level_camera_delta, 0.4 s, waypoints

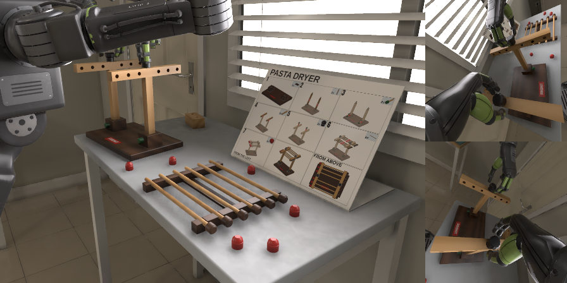R -203 105 1074, 0 100 -1, -32 1 95, 43, tips 15 18 124, 24 76 125, 6 76 125, -10 40 61, -22 40 55. L -358 105 1244, -1 100 0, -98 -1 18, 42, tips 15 -18 124, 23 -76 126, 6 -75 125, -10 -40 62, -22 -40 55. Base. Camera 401, 0 33 95, 100 0 0

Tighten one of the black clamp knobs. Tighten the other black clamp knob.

R500501501500414500501t500499500i500500500m500500500r500500504l501499505 L501500500500415500500t500500500i500500500m500500500r500499504l500499503 B500500500
